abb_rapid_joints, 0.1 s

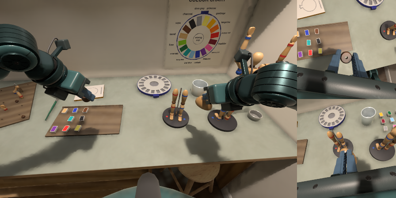R joints 68 62 -60 139 52 -83 62, 446 -196 226, 70 13 -70, 17 -99 0, 4. L joints 74 58 -55 128 75 -92 45, 437 197 236, 44 -16 -88, -34 -94 0, 28. Torso joints 370. Base. Head 0 41. Camera 114 0 506, 75 0 -66, 0 -100 0
T_ROB_R: MoveAbsJ [68.4,62.3,-59.5,138.9,51.9,-83.1,61.5], vmax, fine, tool0;
T_ROB_R: g_MoveTo 4.3;
T_ROB_L: MoveAbsJ [73.9,58.0,-55.3,128.0,75.5,-91.9,44.6], vmax, fine, tool0;
T_ROB_L: g_MoveTo 27.8;
Set_torso [370.2];
Set_base [0.0,0.0,0.0];
Set_head [-0.1,41.2];

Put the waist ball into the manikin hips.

T_ROB_R: MoveAbsJ [68.5,62.1,-59.6,138.8,51.8,-83.2,61.5], vmax, fine, tool0;
T_ROB_R: g_MoveTo 0.5;
T_ROB_L: MoveAbsJ [73.8,58.0,-55.3,127.9,75.5,-91.8,44.5], vmax, fine, tool0;
T_ROB_L: g_MoveTo 0.3;
Set_base [-0.5,-8.2,-0.1];
